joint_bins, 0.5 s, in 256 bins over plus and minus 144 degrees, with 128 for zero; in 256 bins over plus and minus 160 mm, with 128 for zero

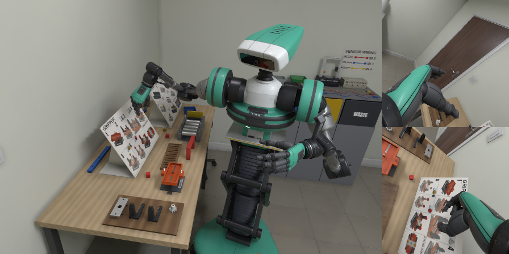R joints -50 45 89 131 69 -105 -7, 176 -555 1123, -31 -23 -92, 94 -23 -26, 21, tips 15 22 124, 15 72 125, 6 43 74, -10 41 66, -21 39 60. L joints 16 31 -3 129 69 -50 68, 460 78 1226, 9 -99 -10, -100 -9 -2, 96, tips 15 12 123, 21 -106 124, 4 -106 125, -13 -107 122, -28 -104 102. Torso joints 334. Base. Camera 1220 138 1686, -82 -33 -47, -39 92 3

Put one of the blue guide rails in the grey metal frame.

125 126 137 121 118 127 128 56 128 128 128 128 128 128 128 128 128 128 128 128 128 128 128 128 128 128 128 128 128 128 255 128 128 128 128 128 128 128 128 128 128 128 128 128 128 128 127 128 128 128
